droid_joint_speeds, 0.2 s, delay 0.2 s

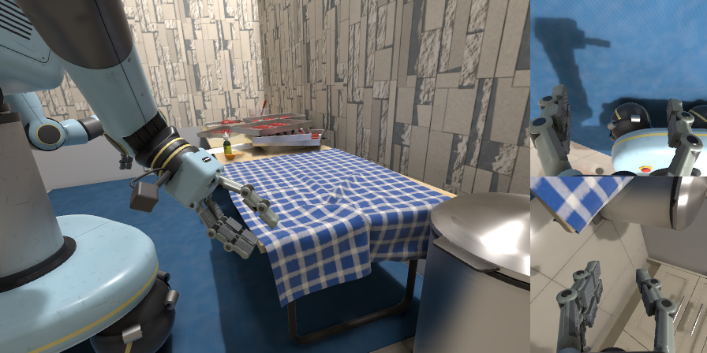R joints -55 52 133 -29 -84 46, 119 -528 388, 14 -74 -66, 19 -63 75, 44. L joints 33 0 93 0 -115 0, 465 242 303, -24 0 -97, 0 -100 0, 104. Torso joints 35. Camera -158 -704 582, 82 47 -32, 48 -88 -7

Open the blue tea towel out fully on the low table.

[0.08, -0.44, -0.28, -0.48, 0.51, 0.59, 0.58, 0.00, 0.00, 0.00, 0.00, 0.00, 0.00, 0.00, 0.000]
